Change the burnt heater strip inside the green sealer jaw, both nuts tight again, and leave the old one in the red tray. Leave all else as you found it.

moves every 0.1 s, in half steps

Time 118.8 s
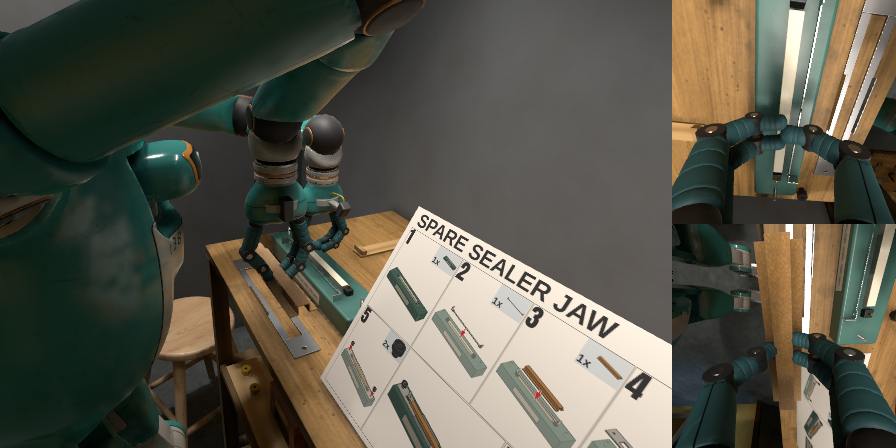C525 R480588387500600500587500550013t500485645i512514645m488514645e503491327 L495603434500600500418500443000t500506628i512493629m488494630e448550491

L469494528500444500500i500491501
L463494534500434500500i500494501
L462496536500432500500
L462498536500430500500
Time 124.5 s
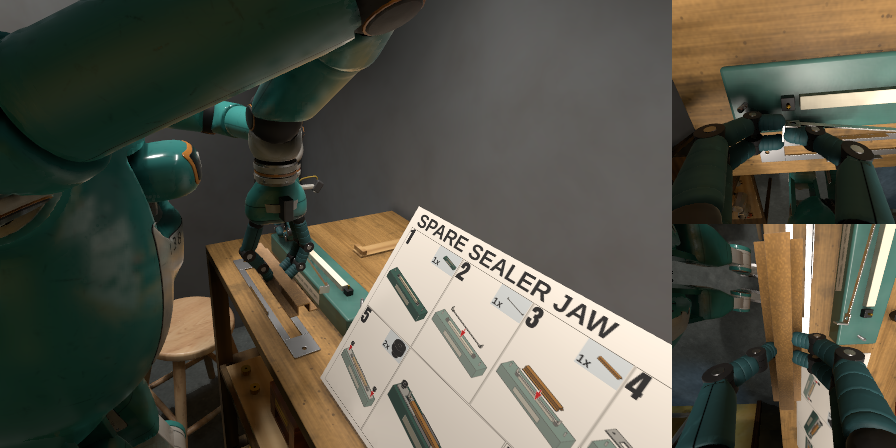C525 R480588387500600500587500550013t500485645i512514645m488514645e503491327 L476608455500600500537500407000t500508628i512493630m488493630e423553508

L502458504500492500500
L504466509500480500500
L506476513500468500500
L510486515500458500500
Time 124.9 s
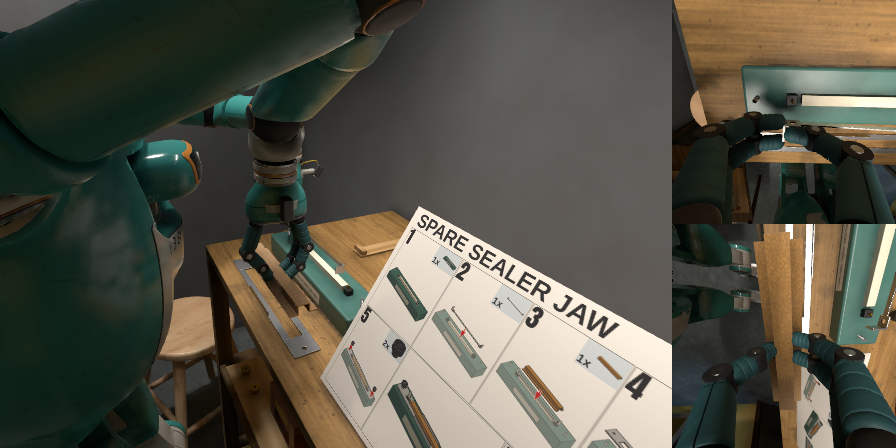C525 R480588387500600500587500550013t500485645i512514645m488514645e503491327 L476601457501600500546500411000t500508629i512493630m488493630e423549509

L511496519498452501500
L513500522498450501500
L511498523500450500500
L511498522502450499500
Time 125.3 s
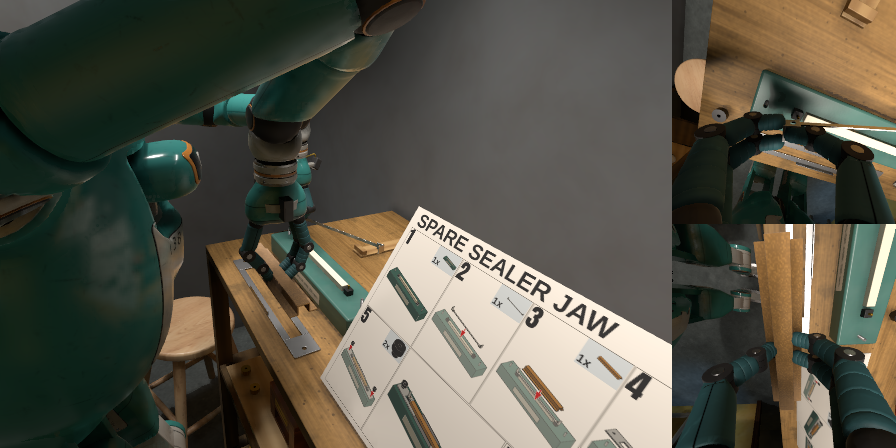C525 R480588387500600500587500550013t500485645i512514645m488514645e503491327 L479599461500600500578500437000t500508629i512493630m488493630e422549509

L511498522500450500500
L511498522500450500500
L511498522500450500500e497508499
L511500523500450500500
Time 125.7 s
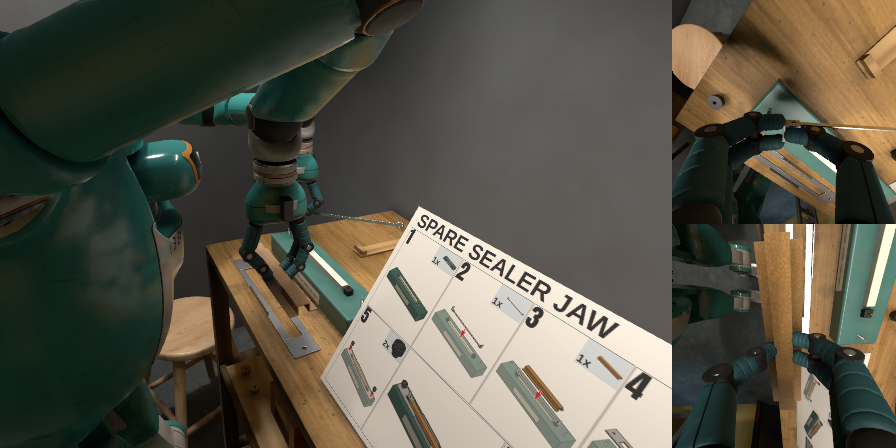C525 R480588387500600500587500550013t500485645i512514645m488514645e503491327 L482599466500600500595500470000t500508629i512493630m488493630e421549509

L512500521500450500500
L512498521500452500500
L511500522499454498500
L509502522494460496500
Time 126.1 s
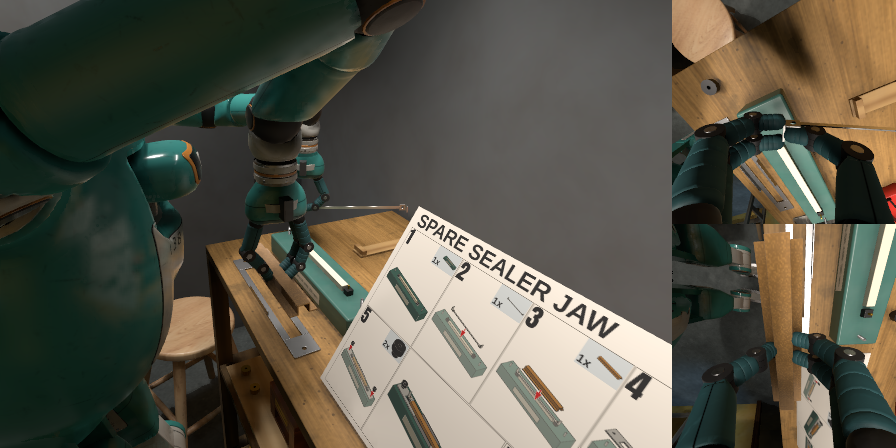C525 R480588387500600500587500550013t500485645i512514645m488514645e503491327 L484599471501600500600500507000t500508629i512493630m488493630e420550509

L508506521488468495500
L506512517481476494500
L508514516478480491500
L506516517475484490500
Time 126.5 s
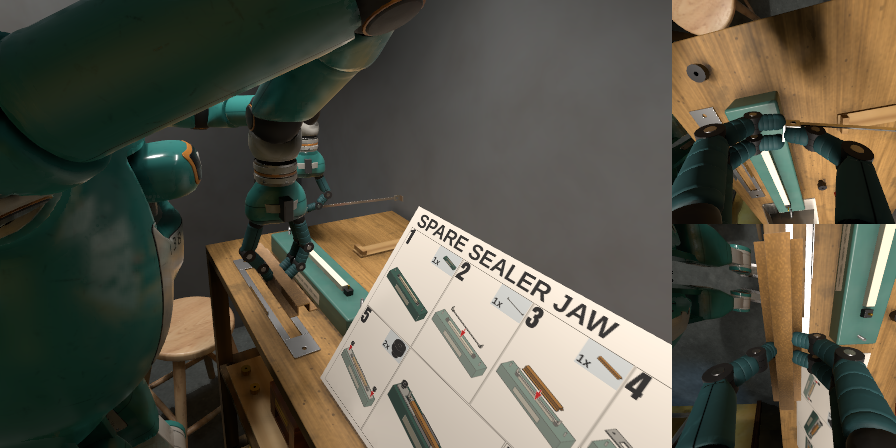C525 R480588387500600500587500550013t500485645i512514645m488514645e503491327 L486601474505599490597498525000t500508629i512493630m488493630e414552511

L504516518475486490500t500492496i500508495m500508495
L505516520473486491500
L505516520473484491500
L507516519474486493500
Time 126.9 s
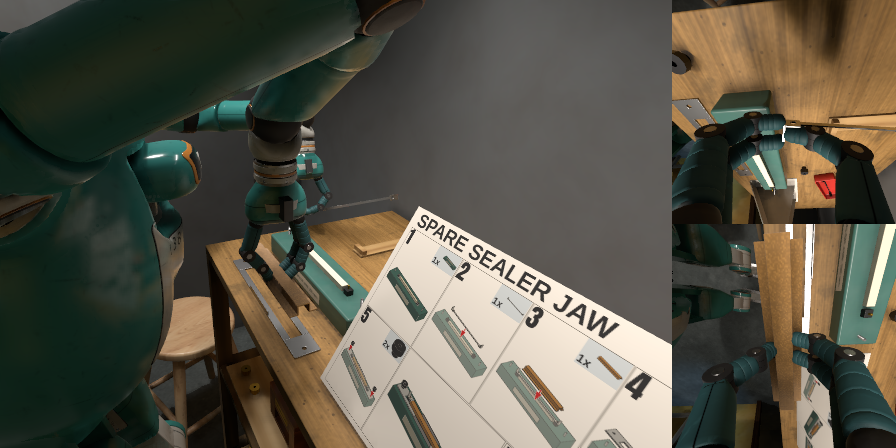C525 R480588387500600500587500550013t500485645i512514645m488514645e503491327 L487604478515594470592498538000t500508629i512493630m488493630e406555512

L506516517474488493500
L504522513471490492500
L503526510472492489500
L501528506472496489500
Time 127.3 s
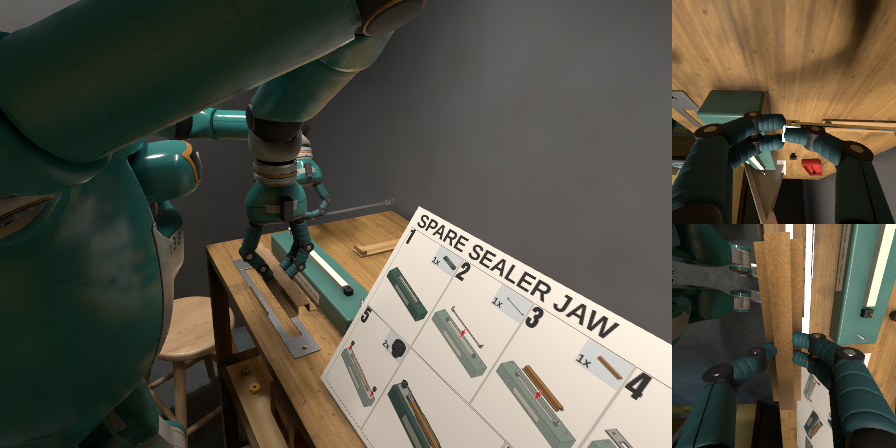C525 R480588387500600500587500550013t500485645i512514645m488514645e503491327 L489609481524585452589501545000t500508629i512493630m488493630e400560512

L499530503472498487500
L499532503473500486500
L499530503476500487500
L501522502482500491500
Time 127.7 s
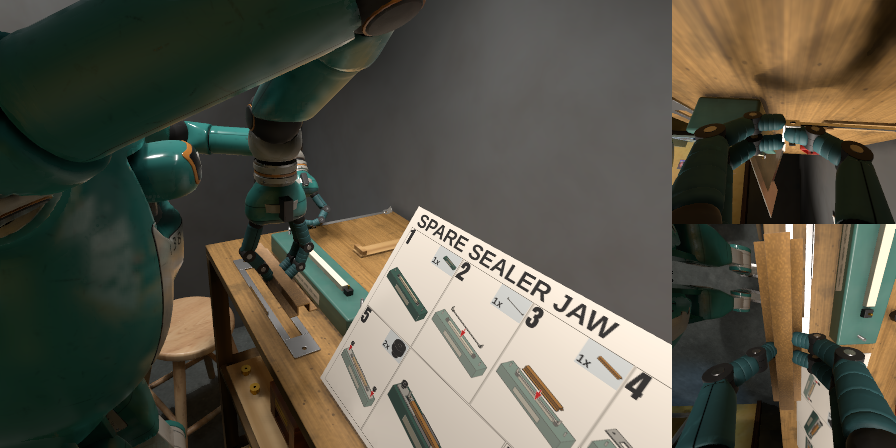C525 R480588387500600500587500550013t500485645i512514645m488514645e503491327 L489615481531571437589502546000t500508629i512493630m488493630e397568509

L500516500488500495500
L499506498494500496500
L499502498
hold
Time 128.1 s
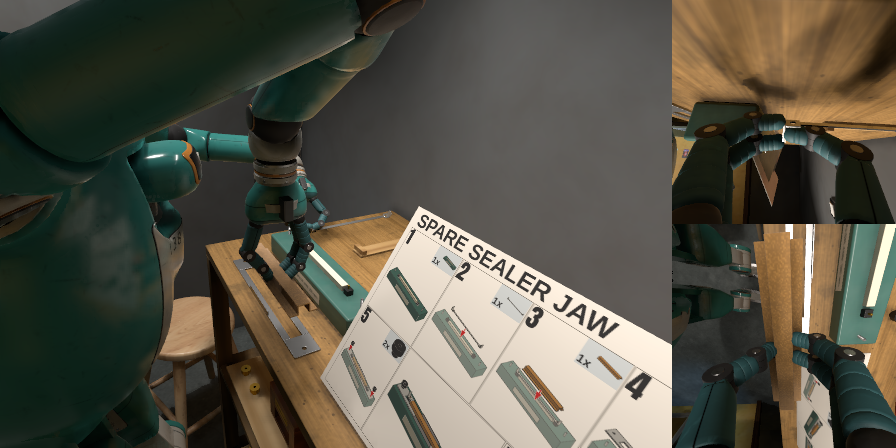C525 R480588387500600500587500550013t500485645i512514645m488514645e503491327 L489617481533566433589502546000t500508629i512493630m488493630e396571507

hold
hold
L500500500
hold
Lt500493496m500509494
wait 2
L500506500
L501510497
L501516497
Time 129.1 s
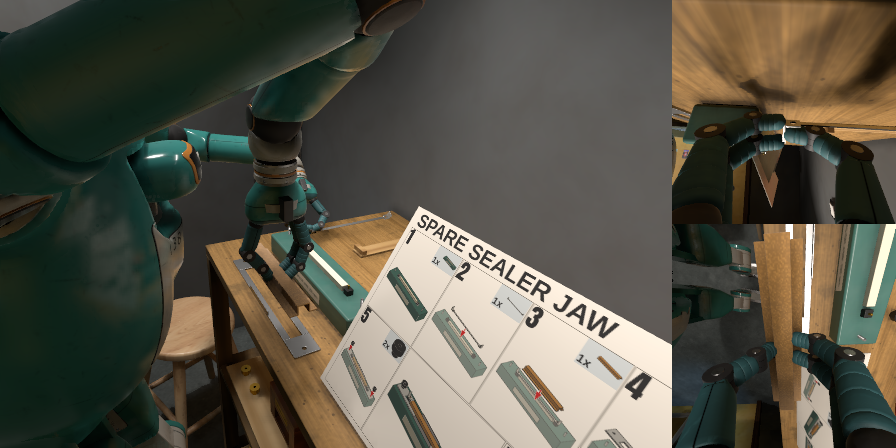C525 R480588387500600500587500550013t500485645i512514645m488514645e503491327 L489617481533566433589502546000t500508629i512493630m488494630e396571507

L499520498t500492495i500509494
L499518498t500491495m500510493
L500512500t500489494i500511493m500511492
L502508499t500489493i500511492m500512491
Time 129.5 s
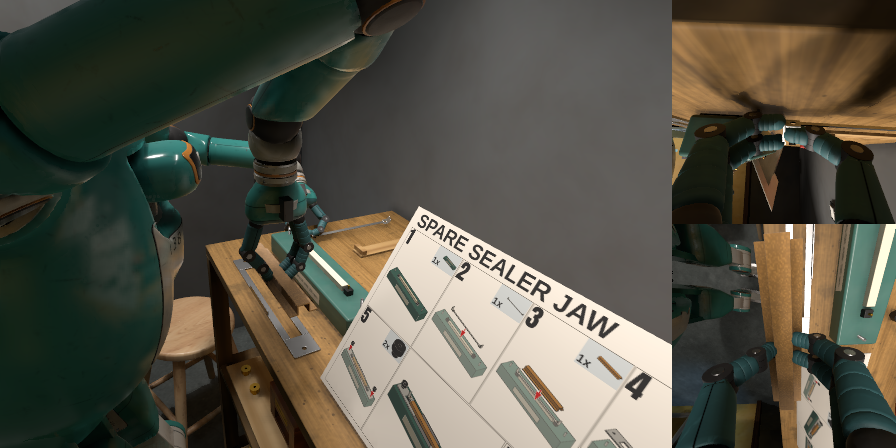C525 R480588387500600500587500550013t500485645i512514645m488514645e503491327 L489621481533566433589502545000t500508629i512493630m488494630e397573506

Lt500490494i500510493m500511492
Lt500492495i500509494m500509493
Lt500491495i500510494m500511493
Lt500494497i500507496m500507495
Lt500498499i500502499m500503499
Lt500501500i500499500m500499500
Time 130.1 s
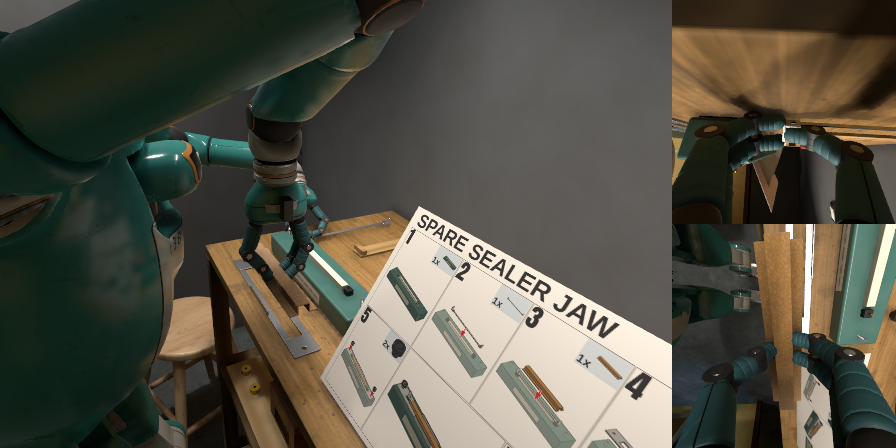C525 R480588387500600500587500550013t500485645i512514645m488514645e503491327 L489621481533566433589502545000t500508629i512493630m488494630e397573506

Lt500502500i500498500m500498500
Lt500503500i500497500m500496500
Lt500504499i500496499m500495500
Lt500506500i500495500m500492501
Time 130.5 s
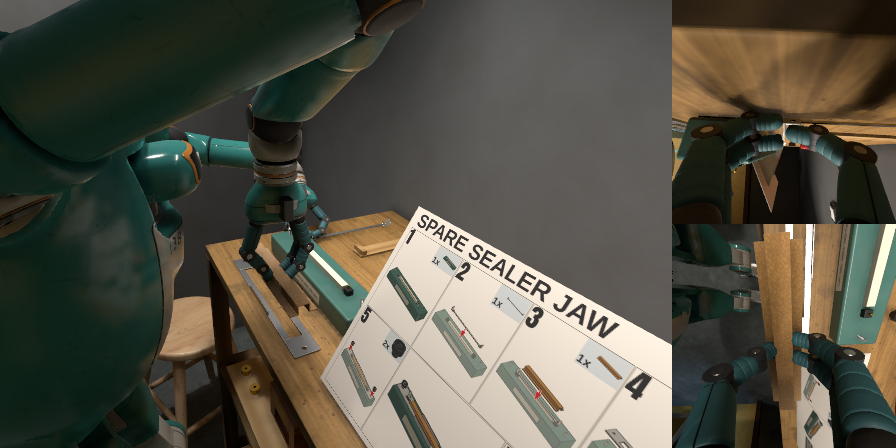C525 R480588387500600500587500550013t500485645i512514645m488514645e503491327 L489621481533566433589502546002t500511629i512491631m488492629e397573506

Lt500504500m500492502
Lm500493502
Lm500495501
Lm500496501
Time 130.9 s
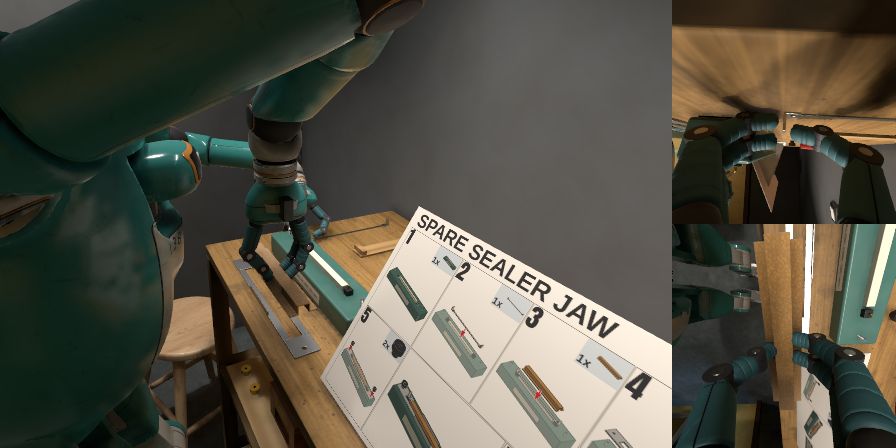C525 R480588387500600500587500550013t500485645i512514645m488514645e503491327 L489621481533566433589502545012t500515629i512487631m488485630e397573506

hold
L499498498
L499494498m500498501
L500488500
L502480499503500501500m500499502
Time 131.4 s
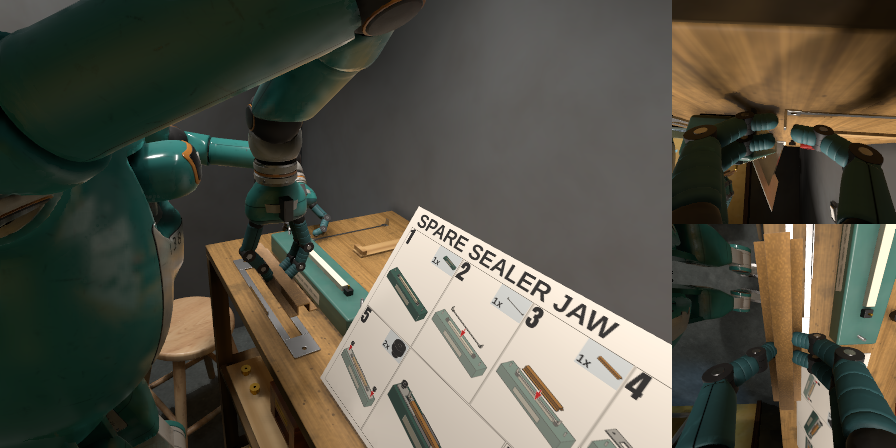C525 R480588387500600500587500550013t500485645i512514645m488514645e503491327 L489620481533566433589502545013t500515629i512486631m488484630e396572506

L504474500505500502500
L508476503512502503500m500501501
L512480505518504505500
L514482506523506506500m500502500
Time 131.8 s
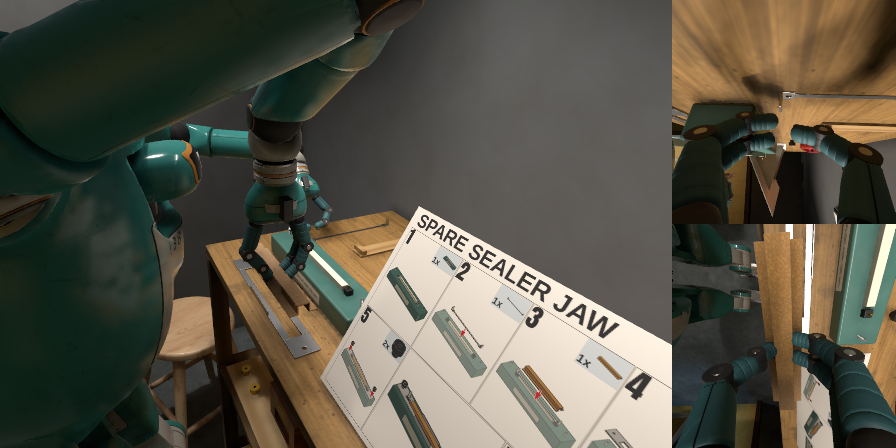C525 R480588387500600500587500550013t500485645i512514645m488514645e503491327 L490615482531572438590500544013t500515629i512486631m488484632e398568508

L515486508529506508500
L516488510531506509500m500502499
L516490510531508509500
L518490509529508510500
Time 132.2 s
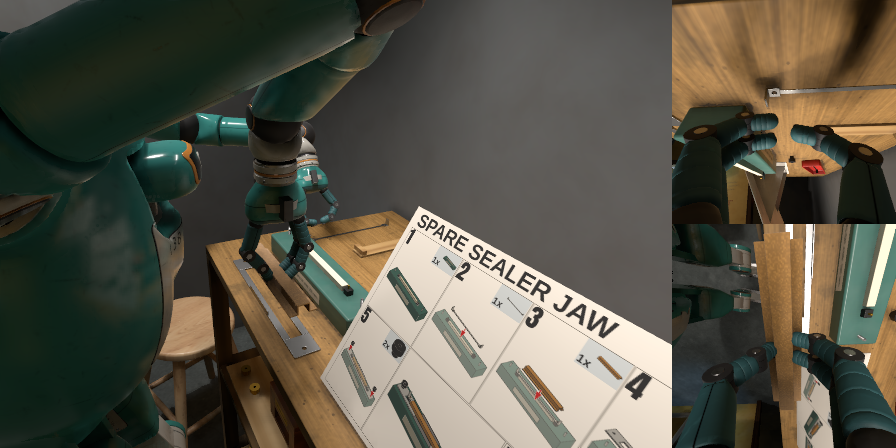C525 R480588387500600500587500550013t500485645i512514645m488514645e503491327 L493613484523586454592496539012t500515629i512486631m488486631e405562510

L518488509529508510500
L518488509529508510500
L518488509529508510500
L518490509530508512500
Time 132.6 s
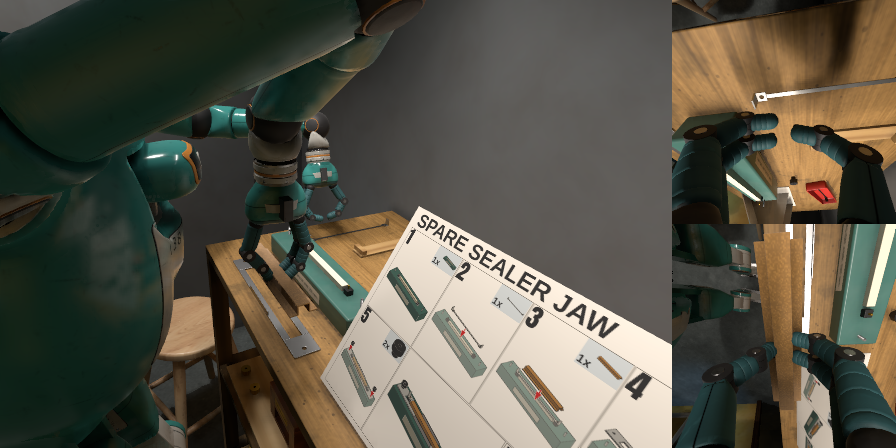C525 R480588387500600500587500550013t500485645i512514645m488514645e503491327 L497611486514595473595495532012t500515629i512486631m488486631e415557509

L518490509528508513500
L517490507528510513500
L518490509528516511500
L520492510521532507500
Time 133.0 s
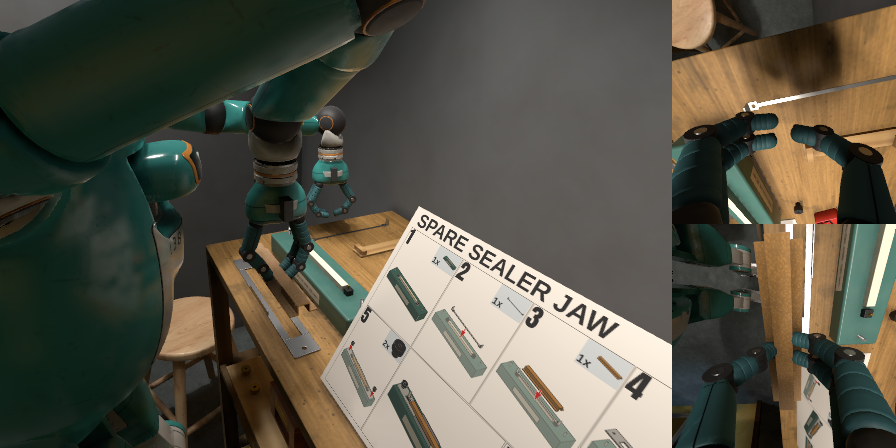C525 R480588387500600500587500550013t500485645i512514645m488514645e503491327 L501609489504600493597498523012t500515629i512486631m488486631e425553507

L522496514514548506500
L527500518508566503500
L528500522504580500500
L528502520502588499500
